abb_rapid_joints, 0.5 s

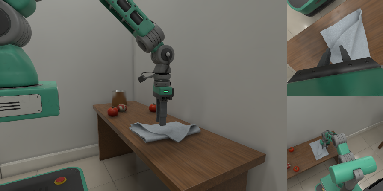R joints 8 28 31 81 -1 40 9, 546 -70 73, 0 1 -100, 29 96 1, 35. Torso joints 267. Camera 179 -619 288, 46 87 -17, 89 -47 -1
MoveAbsJ [8.5,27.7,31.0,81.2,-0.5,40.4,8.7], vmax, fine, tool0;
g_MoveTo 34.7;
Set_torso [267.1];

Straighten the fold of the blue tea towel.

MoveAbsJ [15.1,36.8,27.6,70.9,-0.4,44.6,8.7], vmax, fine, tool0;
